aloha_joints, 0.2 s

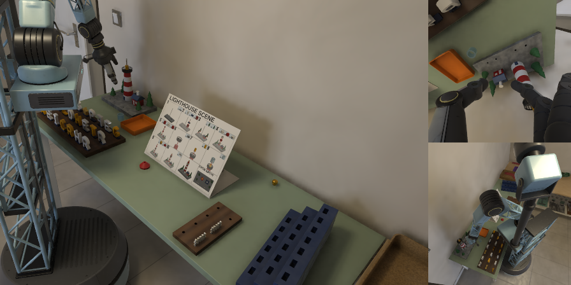R joints -88 37 -17 130 -63 7 43, 293 491 205, 32 11 -94, -8 99 8, 47, tips 0 -36 176, 30 124 158, 0 35 178, -30 124 158. Torso joints 640. Base. Camera 331 -1312 951, 24 81 -54, 97 -24 8
[-1.531, 0.645, -0.298, 2.267, -1.095, 0.124, 0.752, 0.31, 0.000, -0.036, 0.176, 0.030, 0.124, 0.158, 0.000, 0.035, 0.178, -0.030, 0.124, 0.158, 0.640, 0.000, 0.000, 0.000]

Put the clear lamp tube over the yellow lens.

[-1.670, 0.711, -0.477, 2.311, -1.123, -0.031, 0.820, 0.32, 0.000, -0.037, 0.176, 0.030, 0.125, 0.157, 0.000, 0.035, 0.178, -0.030, 0.124, 0.157, 0.640, 0.000, 0.000, 0.000]
